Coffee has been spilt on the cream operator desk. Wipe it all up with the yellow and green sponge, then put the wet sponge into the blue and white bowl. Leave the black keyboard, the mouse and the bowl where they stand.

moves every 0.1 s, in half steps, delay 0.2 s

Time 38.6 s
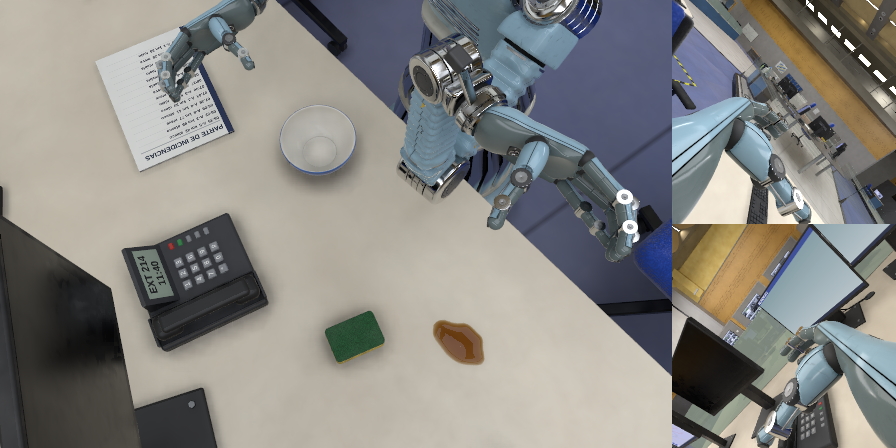C570 R439724397533501406406501467108t516523626i525655627m507655627r489656622l472656603e479759516 L553665305473501404404502527108t516477626i525345627m507345627r489344622l472344603e531741360

hold
L494500497500502497500
L464506488501510490500e513512498
L416524468504522479500e531526494
L366558454511536466500e551542494
L331608450519548455500e569554495
L320670455532552447500e585560499
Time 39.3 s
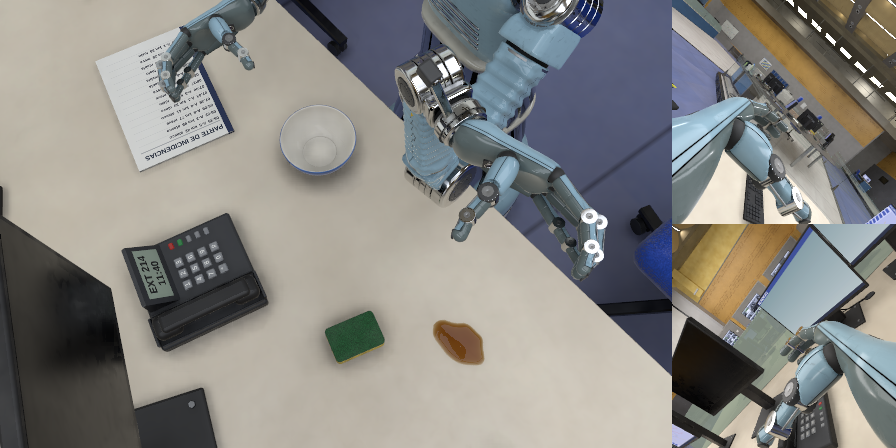C570 R439724397533501406406501467108t516523626i525655627m507655627r489656622l472656603e479759516 L534672299459510410411515543108t516477626i525345627m507345627r489344622l472344603e537747359

L334734469546550441500e593558502
L377778492554544441500e598552506
L429786515559536446500e595544509
L479756530555526453500e582530510
L509696534542514463500e562520508
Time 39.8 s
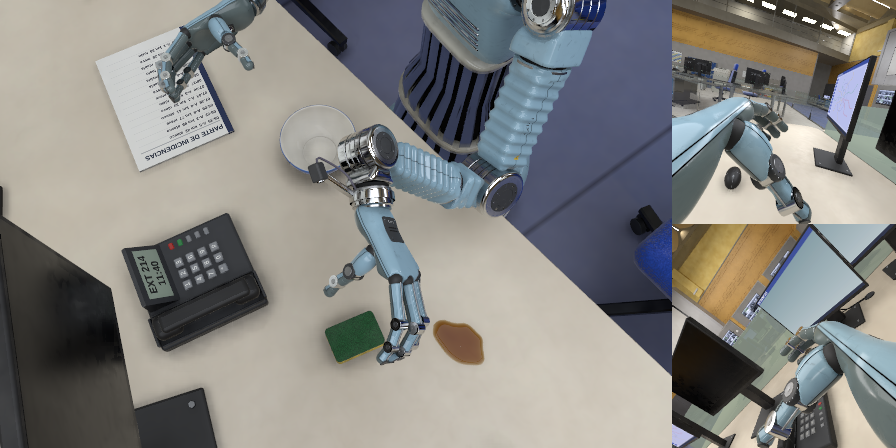C570 R439724397533501406406501467108t516523626i525655627m507655627r489656622l472656603e479759516 L496738295447567448449524583108t516477626i525345627m507345627r489344622l472344603e561761361

L516614524527508478500e537510505
L509544511e516504501
hold
L501500501501500499500
hold
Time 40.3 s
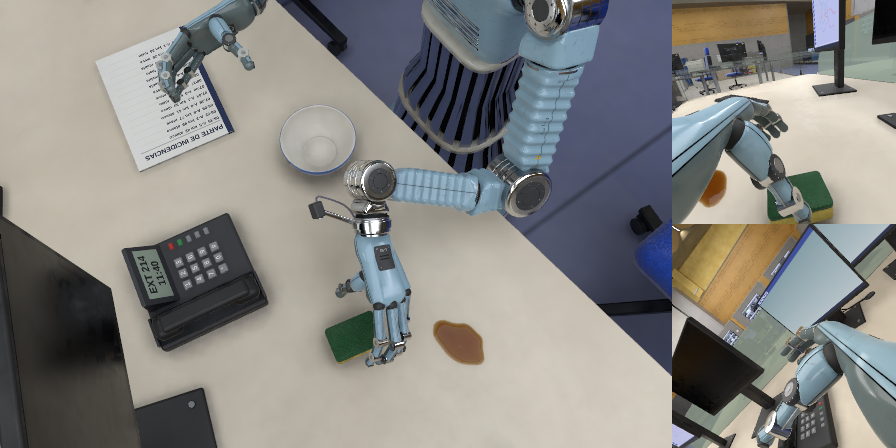C570 R439724397533501406406501467108t516523626i525655627m507655627r489656622l472656603e479759516 L498768301458585467459514590108t516477626i525345627m507345627r489344622l472344603e571764362

L499504499t500495500i500505500m500505500r500505500l500503502
L494524494e493514521
L490548490t500495500i500505500m500505500r500505500l500503502e486528545
L489560489t500496501i500505500m500505500r500505500l500504501e488528547
L489560492t500496502m500505500r500505500
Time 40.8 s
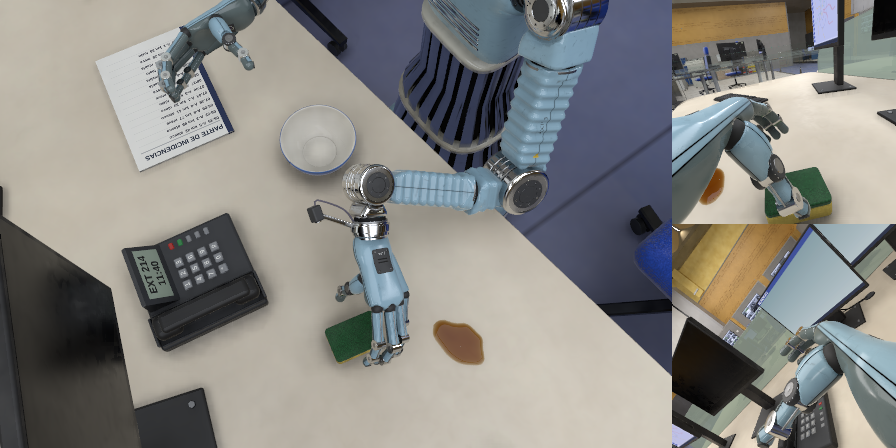C570 R439724397533501406406501467108t516523626i525655627m507655627r489656622l472656603e479759516 L497773300458585468459514590106t516472626i525350627m506350627r489349622l472348605e569767367

L490556493t500496502i500501500m500501500r500503500
L493548493t500493501i500505501m500503500
L494528497t500500501i500501500m500501500
Lt499500500
Lt500502498
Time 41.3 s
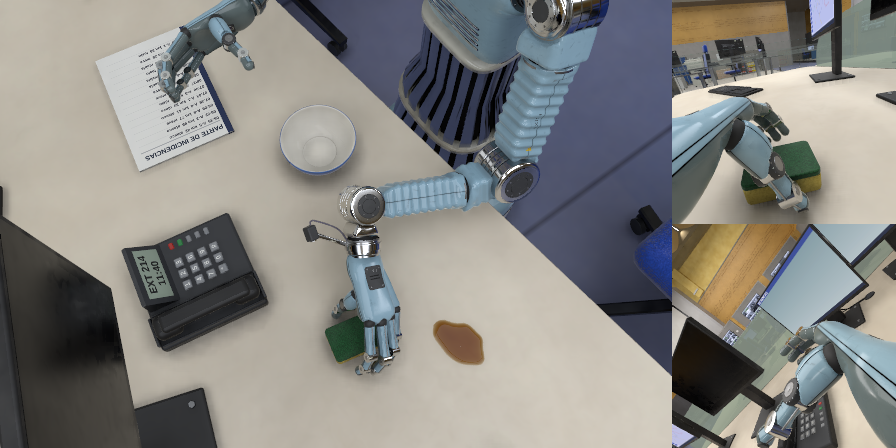C570 R439724397533501406406501467108t516523626i525655627m507655627r489656622l472656603e479759516 L494786297458585468459514590094t516466629i525356628m506355627r489354622l472351606e568770371

Lt500499498
Lt500494499i500506500m500506500r500506500l500506500
Lt500487500i500512500m500512500r500512500l500512500
Li500512500m500512500r500512500l500512500
Lt500490500i500512500m500512500r500512500l500511499
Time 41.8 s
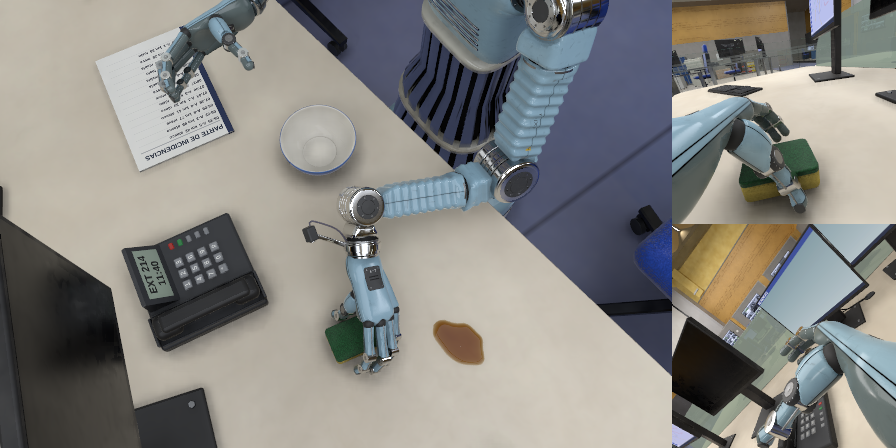C570 R439724397533501406406501467108t516523626i525655627m507655627r489656622l472656603e479759516 L494786298458585468459514590090t516465627i525359627m506358627r489357622l472356607e568770372

Lt500488500i500512500m500512500r500512500l500511500
Lt500488500i500512500m500512500r500512500l500511500
Lt500499500i500501500m500501500r500506500l500505500
Lt500497500i500502500m500501500r500506500l500505500
Lt500495500i500503500m500502500r500505500l500504500
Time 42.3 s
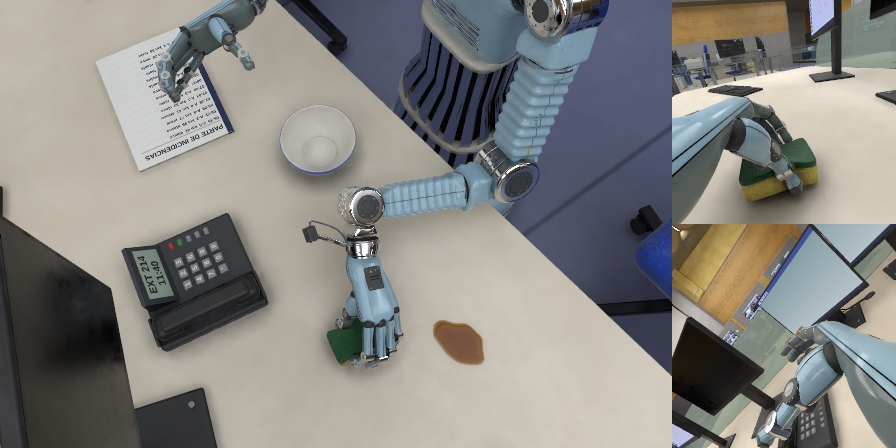C570 R439724397533501406406501467108t516523626i525655627m507655627r489656622l472656603e479759516 L494786297458585467459514590054t516448628i525377627m506376627r489377622l472375606e568770371

Lt500494500i500504500
L500498500
L500478500i500502500r500503500
L504456499l500501500
L518442496500494500500t499496500i500502500
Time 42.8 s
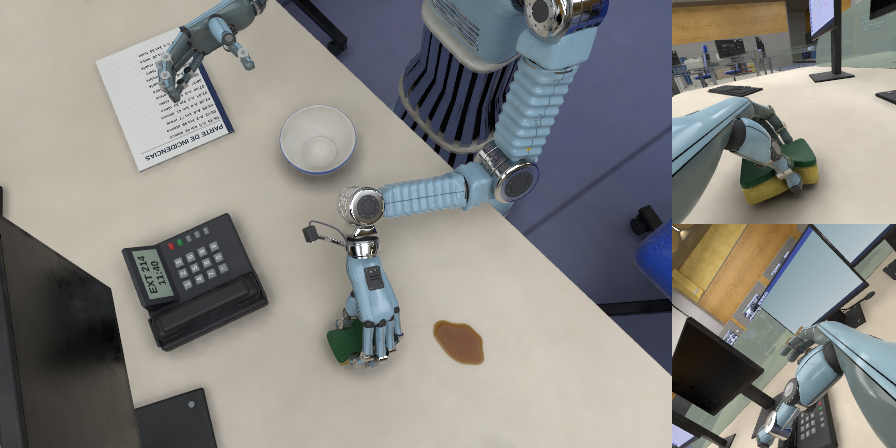C570 R439724397533501406406501467108t516523626i525655627m507655627r489656622l472656603e479759516 L494784297458585467458514590052t517446628i525378627m506377627r489380622l472379606e567770371

L537444491500486500500l500501500e489500506
L561466484500480500500m500502500e499508513
L579494479500474500500i500502500e509514520
L585508476500472500500l500501500e509514525
L579510479500474500500t500496500r500503500
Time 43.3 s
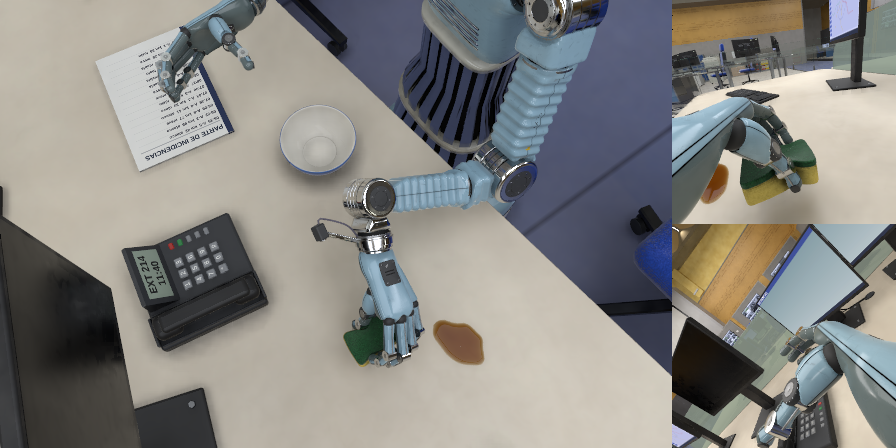C570 R439724397533501406406501467108t516523626i525655627m507655627r489656622l472656603e479759516 L508774294463585462446514583051t516445628i525379628m506378627r489381622l472379606e567770373

L563508484499478499500
L545506488499484499500
L523502494500490500500i500502500l500501500
L507500499
hold
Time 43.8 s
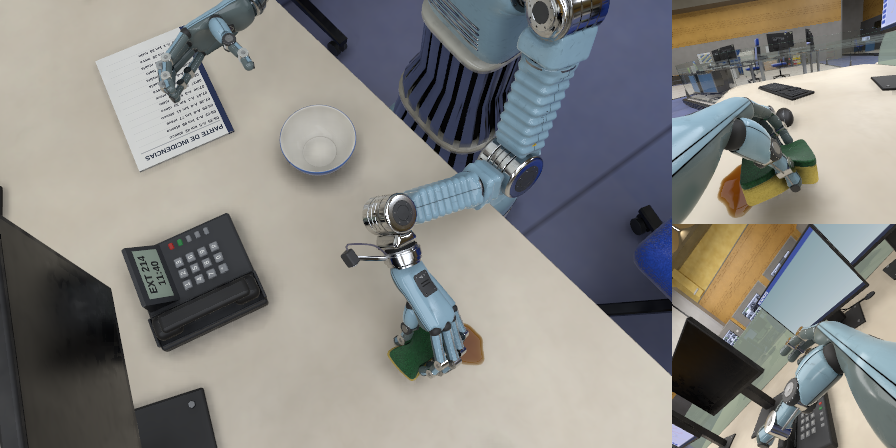C570 R439724397533501406406501467108t516523626i525655627m507655627r489656622l472656603e479759516 L523776290470585456433514573050t516445628i525379628m506378627r489381623l472380606e570772375

Lm500502500
L501504501
L504522501
L510540501t500496500l501501500
L517548500
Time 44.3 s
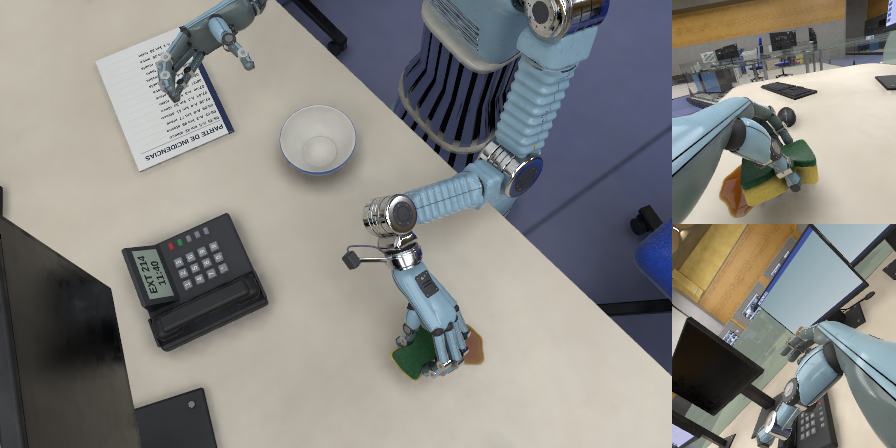C570 R439724397533501406406501467108t516523626i525655627m507655627r489656622l472656603e479759516 L523778290470585456432514572049t516445628i525379628m506379627r489382623l472380606e571772375

L524546501
L538528501l500501500
L547508501i500502500
L552504501r500502500
L554502499
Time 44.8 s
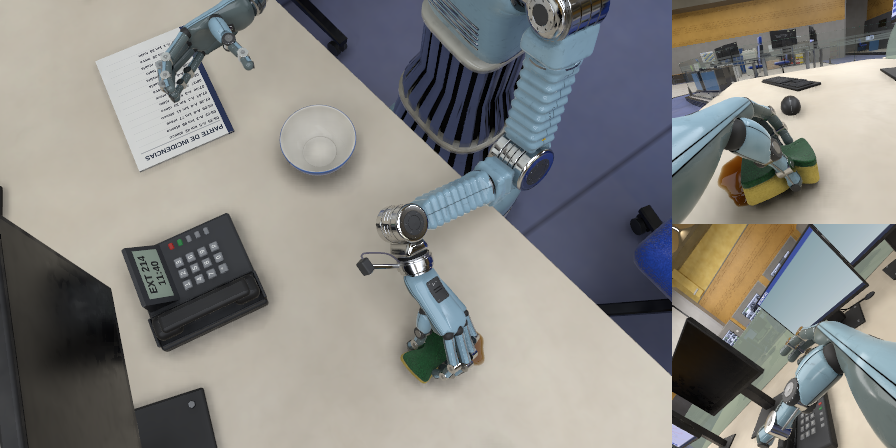C570 R439724397533501406406501467108t516523626i525655627m507655627r489656622l472656603e479759516 L530787290470585456432514572049t517444628i525379628m506379627r489382622l473381606e576774379

L554502499
L555502501
L552502506e550500512
L547502515
L531502528
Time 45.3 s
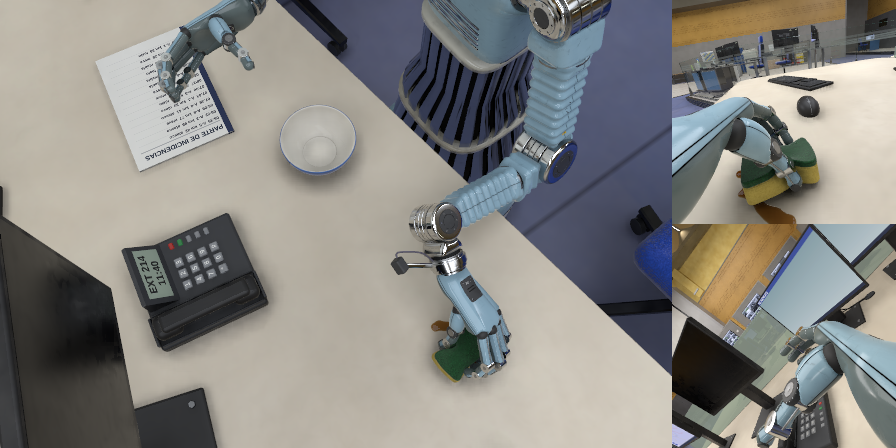C570 R439724397533501406406501467108t516523626i525655627m507655627r489656622l472656603e479759516 L545787290470585456432514572049t517444628i525380628m506379627r489382622l473381606e591775383

L512502542
L486504540
L466502529
L455502515
L448502505
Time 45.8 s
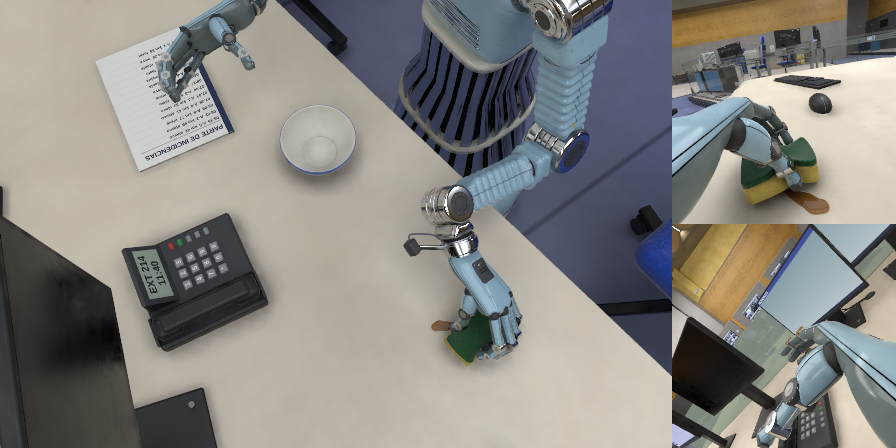C570 R439724397533501406406501467108t516523626i525655627m507655627r489656622l472656603e479759516 L546787299471585456432514572048t517444628i525380628m506379627r489382622l473381606e593777388

L449502501
L455502501
L472502500
R501498499
hold
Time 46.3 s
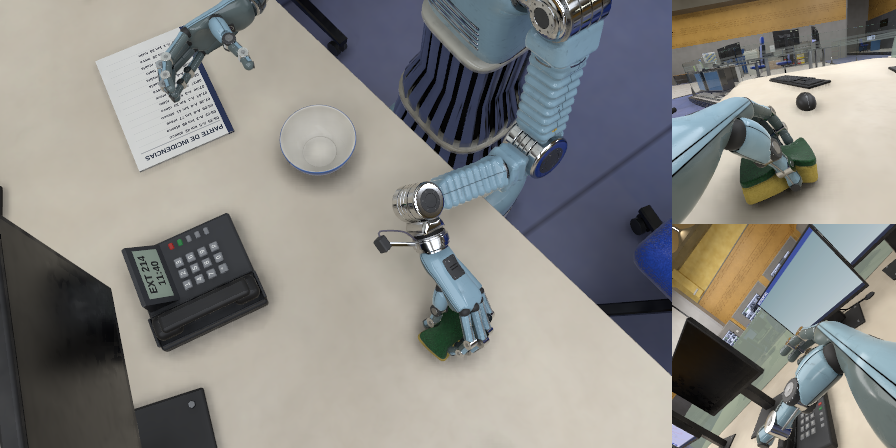C570 R439724397533501406406501467108t516523626i525655627m507655627r489656622l472656603e479759516 L535787299471585456432514572048t517444628i525380628m506379627r489382622l473381606e583777386

hold
hold
R501490501e515508487 L497490500e493494510
R501472501e531506474 L497474500e482480524
R501456501499500501500e534494468 L500456500499500501500e478468531
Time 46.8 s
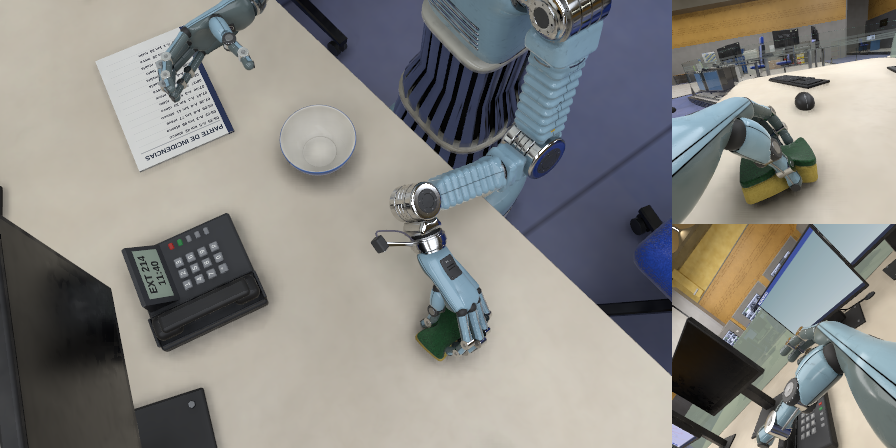C570 R439723397533501406406501467108t516523626i525655627m507655627r489656622l472656603e480759515 L535786300471585456432514572048t517444628i525380628m506379627r489382622l472381606e583777387

R501448501e528486466 L501446501e476462530
R500450500e522480469 L500450500r500502500e478462523
R500458500e521476476 L499458499e483460520
R500462500e522474477 L500462500e486460520
R500462500e524476476 L501462501e485460521
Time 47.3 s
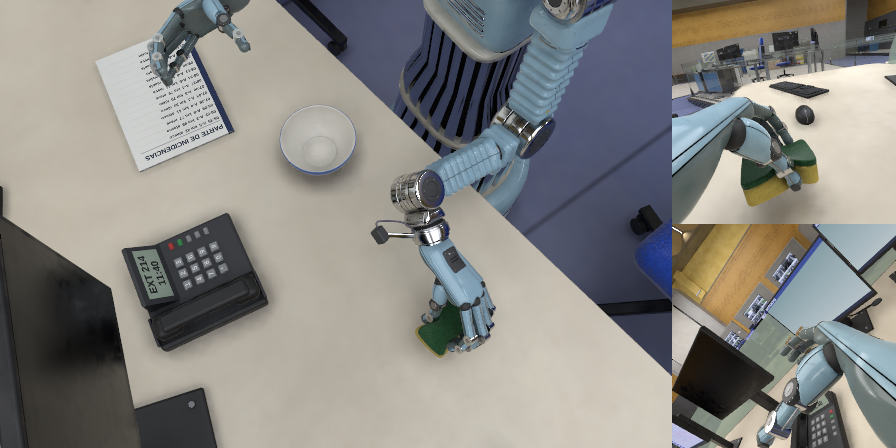C570 R439710397534500406406500466108t516523626i525655627m507655627r489656622l472656603e488755507 L534773299470585456432514572048t517444628i525380628m506379627r489382623l472381606e576766394

R500472500e527476478 L501470501e485460524
R499488499501500499500e527486481 Le486470523
Re517498486
R500502500
hold
